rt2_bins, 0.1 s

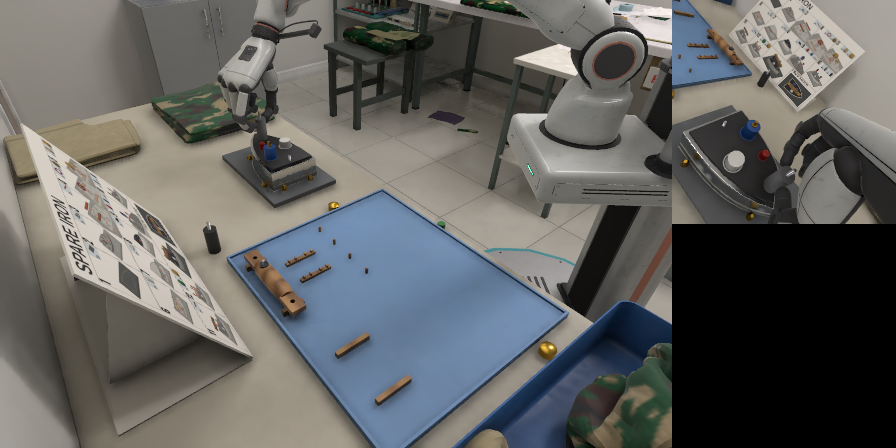R 803 9 98, 0 0 -100, 50 87 0, 15, tips 20 41 154, 30 90 156, 9 64 99, -14 59 87, -31 58 79. Base. Camera 537 955 551, 7 -79 -61, -100 -8 -2

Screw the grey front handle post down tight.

0 128 128 128 128 128 128 243 126 130 128 129 127 128 128 128 128 128 128 128 128 128 128 128 128 128
